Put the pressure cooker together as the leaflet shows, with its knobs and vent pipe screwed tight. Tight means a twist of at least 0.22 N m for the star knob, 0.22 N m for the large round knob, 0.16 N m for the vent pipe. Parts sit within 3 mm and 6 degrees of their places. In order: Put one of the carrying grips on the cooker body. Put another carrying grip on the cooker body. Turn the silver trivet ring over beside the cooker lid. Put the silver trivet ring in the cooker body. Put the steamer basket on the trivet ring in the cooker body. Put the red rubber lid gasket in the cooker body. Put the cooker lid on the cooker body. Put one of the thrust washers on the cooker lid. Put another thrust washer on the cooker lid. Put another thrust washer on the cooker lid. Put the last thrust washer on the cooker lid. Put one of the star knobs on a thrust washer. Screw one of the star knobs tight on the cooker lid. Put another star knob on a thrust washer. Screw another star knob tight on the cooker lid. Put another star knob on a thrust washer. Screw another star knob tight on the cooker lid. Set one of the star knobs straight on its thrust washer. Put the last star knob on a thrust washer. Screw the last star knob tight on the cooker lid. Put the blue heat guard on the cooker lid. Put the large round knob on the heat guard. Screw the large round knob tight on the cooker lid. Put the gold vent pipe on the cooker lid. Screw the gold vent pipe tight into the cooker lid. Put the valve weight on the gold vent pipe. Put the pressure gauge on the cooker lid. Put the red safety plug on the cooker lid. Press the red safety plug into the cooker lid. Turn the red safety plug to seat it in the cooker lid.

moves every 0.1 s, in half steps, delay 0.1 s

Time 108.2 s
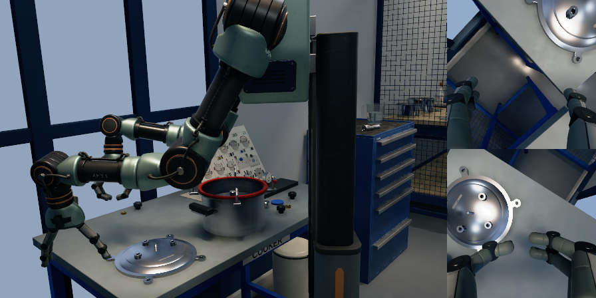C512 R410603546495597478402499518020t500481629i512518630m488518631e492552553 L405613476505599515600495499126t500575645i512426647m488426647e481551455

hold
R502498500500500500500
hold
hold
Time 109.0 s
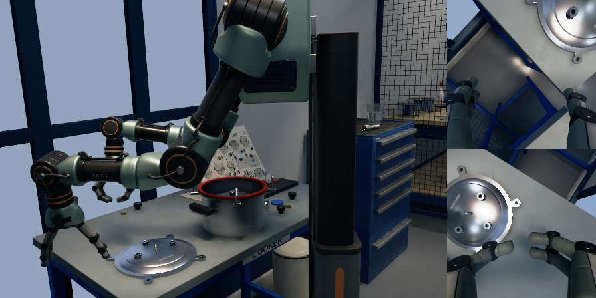C512 R411604546495597477402499519020t500481629i512518630m488518631e492552553 L405613476505599515600495499126t500575645i512426647m488426647e480551455

hold
hold
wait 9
B497498500
B488493501
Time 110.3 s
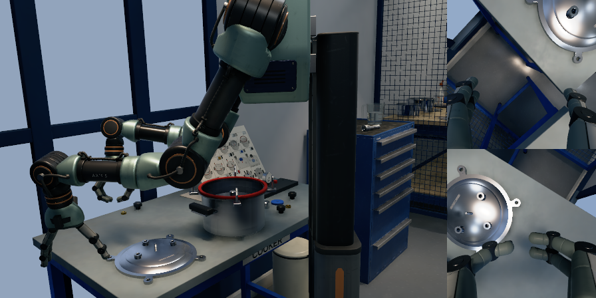C512 R411604546495597477402499519020t500481629i512518630m488518631e492552553 L405613476505599515600495499126t500575645i512426647m488426647e480551455

B475486503
R510494503 B462479504
B453474505
B448471505
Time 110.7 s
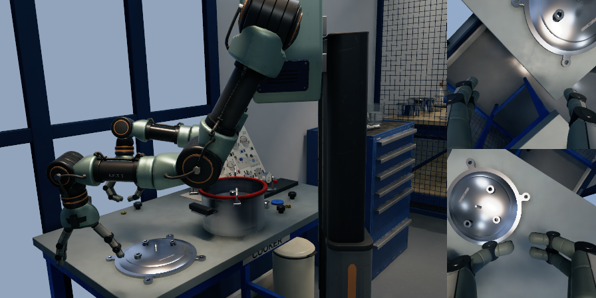C512 R421604550496597478402500518020t500481629i512518630m488518631e502552557 L416614480506599515600494500126t500575645i512426647m488426647e491551459

B448471505
B450472505
B458477505
B469483504
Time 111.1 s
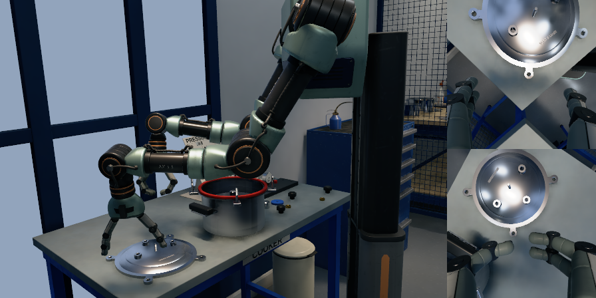C512 R445603559495597477401499517020t500481629i512518630m488518631e523552567 L441613489505599515600495501126t500575645i512426647m488426647e513551468

B480489502
hold
hold
hold
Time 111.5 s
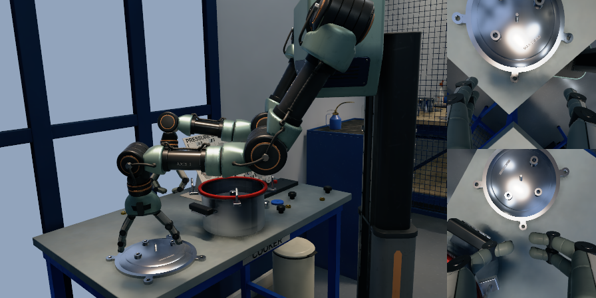C512 R452603562495597477401499516020t500481629i512518630m488518631e532552571 L448613492504599515600495502126t500575645i512426647m488426647e523550472

hold
hold
hold
hold
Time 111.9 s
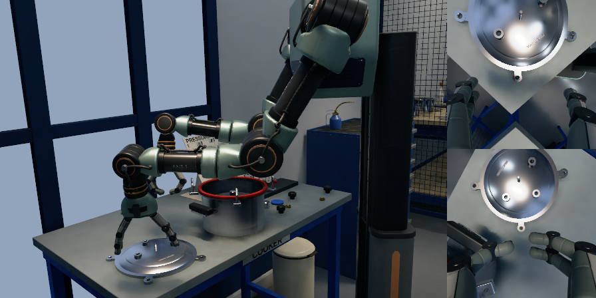C512 R450604561496597477401499516020t500481629i512518630m488518631e532552571 L447614491505599515600495502126t500575645i512426647m488426647e523551472

hold
hold
hold
R487510491502500500500t500497500i500503500m500503500 L498512498498500502500t500497500i500503500m500503500
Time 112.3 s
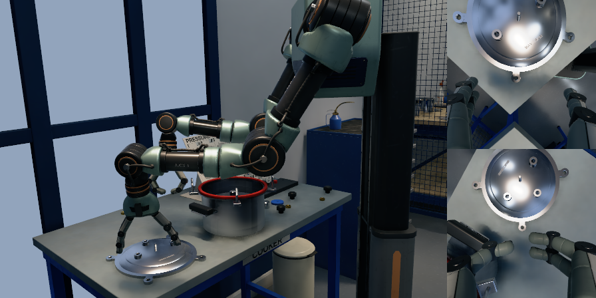C512 R451604561496597477401499516020t500481629i512518630m488518631e532552571 L447613491505599515600495502126t500575645i512426647m488426647e523551472

R472522481504500500500t500493500i500507500m500507500 L498524496496500504500t500489500i500511500m500511500
R454534472508500501500 L494538495493500507500t500488500i500512500m500512500
R445544469510500501500 L491548493491500511500t500490500i500511500m500511500
R466558479514500501500 L491550493491498511500t500493500i500511500m500511500
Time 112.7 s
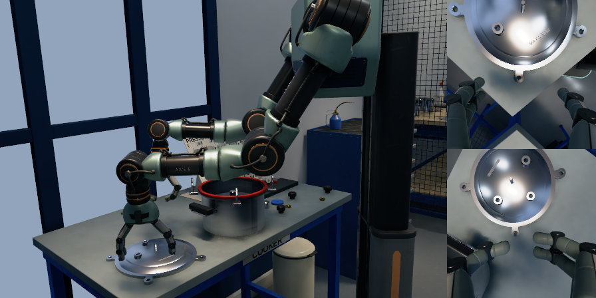C512 R444610557496598481401499516031t500475629i512524630m488524631e526548569 L446620490501599511600498502109t500564646i512438647m488438647e523550472

R500570496516500501500 L493546493491498507500t500494500i500511500m500511500
R535570511514500501500 L498534498495500506500t500494500i500511500m500511500
R551556519510500503500 L502522500t500494500i500511499m500511499
R545544514506500503500 L504512500500500502500t500493499i500511494m500511494
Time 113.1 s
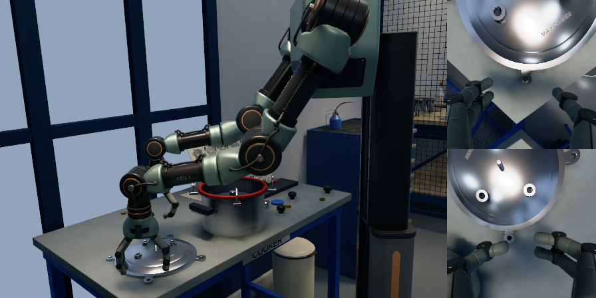C512 R444624557496600491401498516033t500474629i512525630m488525631e522545566 L444629489497600507600503502088t500556646i512451647m488451647e522550473

R523536508504500500500 Lt500492499i500512489m500512489
R506522503 Lt500491499i500513486m500513486
L500500500t500491495i500511489m500511489
Lt500491491i500510494m500509494
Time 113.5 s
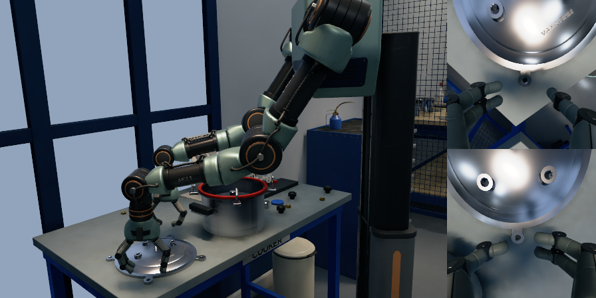C512 R448630559496600493401497515033t500474629i512525630m488525631e526548566 L444630489496600507600504502061t500546645i512468634m488468634e521549473

Lt500490488i500502498m500502498
Lt500489489i500503500m500503500
Lt500490493i500502500
Lt500493497
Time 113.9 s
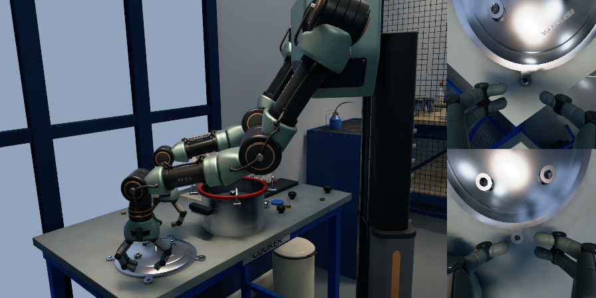C512 R448630559496600493401497516033t500474629i512525630m488525631e526548566 L444630489496600507600504502042t500532631i512473631m488473631e522550473

R502498498 L504498500t500503504i500502499m500502499
Lt500507503i500501500m500501500
Lt500497499
Lt500489495i500503499m500503499
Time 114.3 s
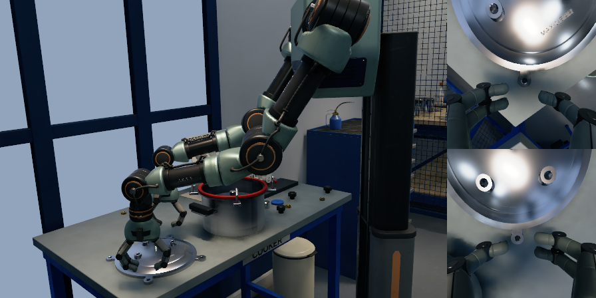C512 R448630558496600493401497516033t500474629i512525630m488525631e526548566 L444631489496600507600504502041t500533633i512475630m488475630e522550473

Lt500497497i500499500m500500501
Lt500499499i500499500m500499500
R504502500 L504502502m500499500
R509516507 L507518507
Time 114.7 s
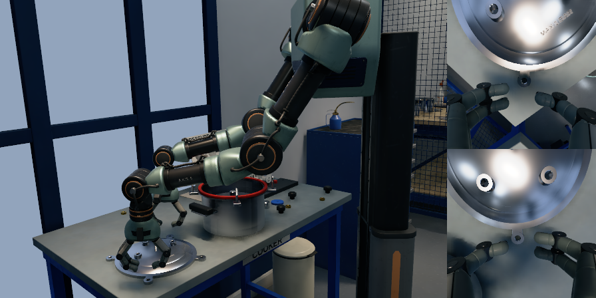C512 R448630558496600493401497516033t500474629i512525630m488525631e526548566 L444630489496600507600504502034t500527629i512475630m488475631e522550473

R515530511 L511534509
R515542511 L509542509
R509544507500500502500 L505542509
R504536502 L504534504
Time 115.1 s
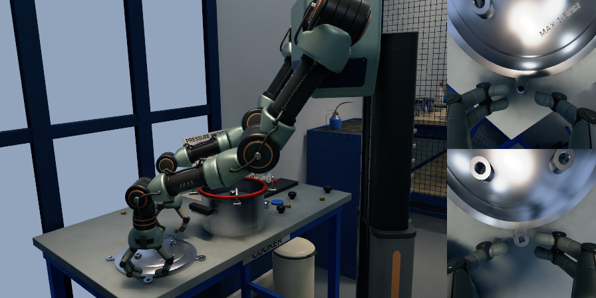C512 R451638560496600493401497515033t500474629i512525630m488525631e526548568 L446638491496600507600503502034t500526629i512475630m488475630e520549473

R502522500 L502520500
R502508500
hold
Lm500499501
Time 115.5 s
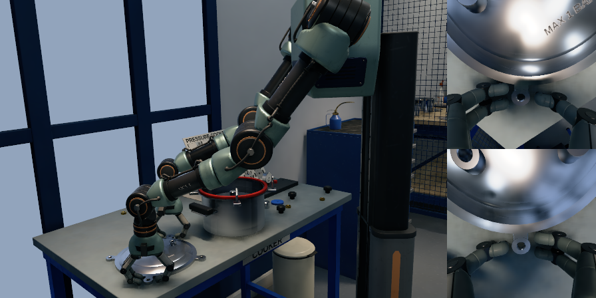C512 R450642560495600493401496516033t500474629i512525630m488525630e523546569 L445642492496600507600504502034t500526629i512475630m488476630e517546473

Rt500499501
Rt500505501i500495500m500495500 Lt500495501i500505501m500504501
hold
Ri500495500 Li500505500m500505500
Rt500502500i500495500m500495500 Lt500497500i500506499m500505500
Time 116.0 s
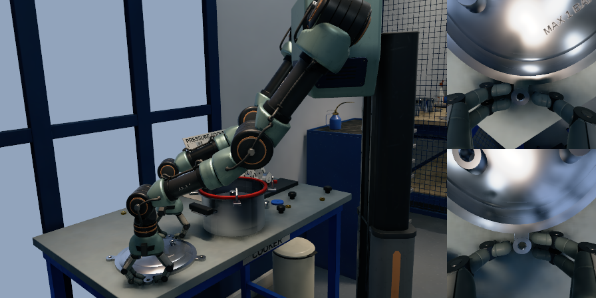C512 R451642560495600493401496516025t500478629i512521630m488521630e523546569 L446642491496600507600504502026t500522629i512479631m488478631e517546473

Rt500502500i500495500 Li500506499m500505500
Ri500495500m500495500 Lt500498500i500501500m500505500
Rt500498501i500501500m500496501 Lt500497500i500499500m500499500
Rm500496501 Lt500499499i500503499m500502499
Rt500503499i500497498m500499499 Lt500494496i500508496m500506497
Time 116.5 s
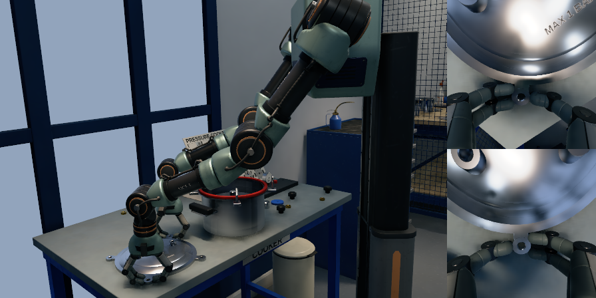C512 R450642561495600493401496516020t500479629i512517631m488516631e523546569 L445642491496600507600504503020t500519629i512482631m488482630e517546473

Rt500509496i500491497m500495497 Lt500490494i500512494m500511495
Rt500514493i500488495m500491495 Lt500489494m500511495
Rm500490495 Lt500488494i500512495m500512495
Rt500514493i500488495m500489495
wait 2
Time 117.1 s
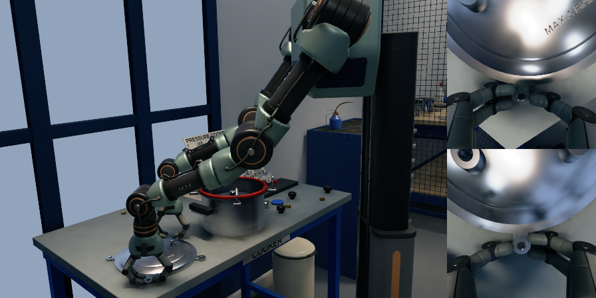C512 R450642561495600493401496516017t500481629i512516630m488516630e523546569 L445642491496600507600504503018t500518628i512484630m488483630e517547473

hold
R504492500498500502500 L504494498
R504486500 L504486498502502502500
R504478500498500504500t500514492i500487494m500488494 L504480498504502504500t500487493i500512494m500513494
R504472500495500506500 L502472496505500507500
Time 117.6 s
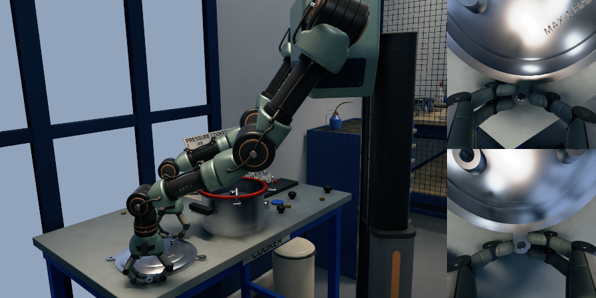C512 R451641561495600492401496516016t500482629i512515631m488515631e525548569 L446641491496600508600504502017t500518629i512485631m488483631e518548473

R506470501493500507500 L504468496505500507500
R506464503495500510500 L504462498507500509500
R506466505495500508500 L502464500507502509500
R504472502495500506500 L502470498505502507500
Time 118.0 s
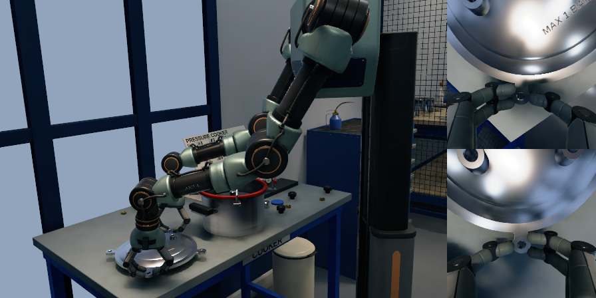C512 R451635560489599488402491516016t500482630i512515632m488515632e531552569 L446635491491599512600509503017t500518629i512484631m488483632e525552472

R504478502495500506500i500486491m500487492 L500478498506500505500
R502478502495500506500 L500480498504500504500
R504480502 L502482498
R502480502 L502482500502500502500
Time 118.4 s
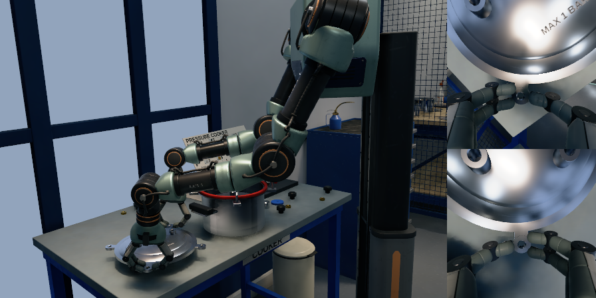C512 R451632560486598485402489517017t500482630i512516632m488515632e536554569 L446632491488598515599511502017t500518629i512484632m488483632e529554471

L502486498
hold
L502494498
hold
R502494502
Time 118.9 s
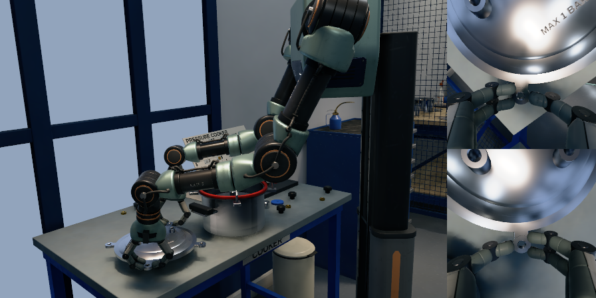C512 R451630560486598485402489516017t500482630i512516632m488515632e536554569 L446630491488598516599512502017t500518629i512484632m488483632e530554471

R494492499500498502500 L494492497
R484490497 L487490493500498502500
R473486492500498502500 L479486488
R465480489500496500500 L475478486500496500500
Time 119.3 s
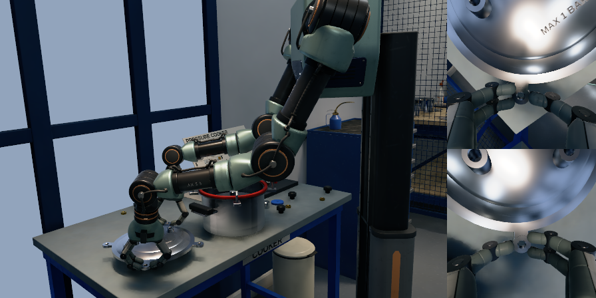C512 R449630560486598484402488516017t500482630i512516632m488515632e534553569 L444630491488598516599512503017t500518629i512484632m488483632e528553471

R457464484502492500500 L474462482500492500500
R453446482502490502500 L476444480500490502500
R455432482500486502500 L484432480500488502500
R457424482500484502500 L493424483500484502500
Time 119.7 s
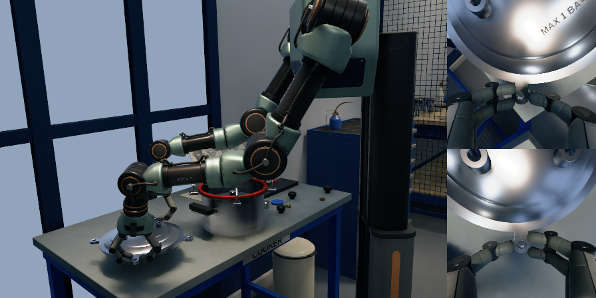C512 R439623556487598484401488510017t500482630i512516632m488515632e525548568 L438622487487598515599512509017t500518629i512484632m488483632e524552469

R459420482500484502500 L501422484500482500500
R460418480500482500500 L503422484500482500500m500514491
R460422480500482500500 L501426486500484500500
R462424480500484500500 L499426486500484500500
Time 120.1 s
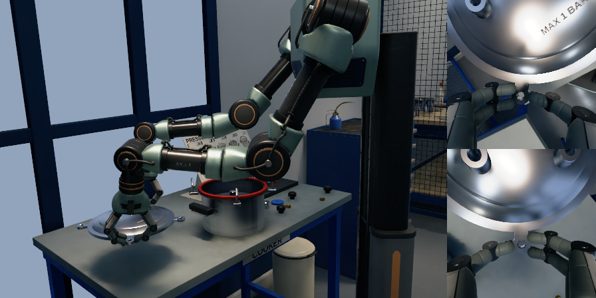C512 R429607552489598483401488497017t500482630i512516632m488515632e516540567 L437607484485598513597512521017t500518629i512484632m488483632e526552468

R466428481500486502500 L497428486500486500500
R470430481500488502500t500514493i500485490 L497432486500488500500
R479440486500492500500 L499442488500492500500
R485450491500494500500 L499450490500496502500
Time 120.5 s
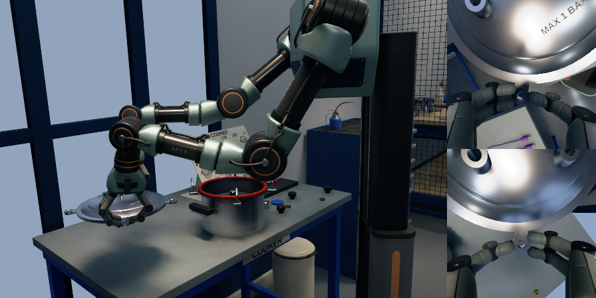C512 R421594548491598482401488488017t500481630i512516632m488515632e507531565 L436594480484598512595512530017t500518630i512485632m488484632e524552467

R491462493 L499462492500498502500
R494470495 L501472494500498500500
R502482498498500502500 L502484496
hold
